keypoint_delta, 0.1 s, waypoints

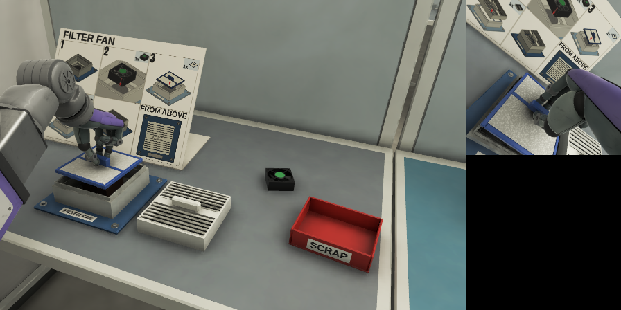R -256 418 692, 0 100 0, 34 0 94, 7, tips 15 37 121, 23 59 122, 6 58 123, -8 28 65, -17 31 57. Base. Camera 514, 2 50 87, 100 -5 0

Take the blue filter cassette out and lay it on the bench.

R541501506502500507497500493t502515494i499493498m500491495r500501498l501499502 B500500500
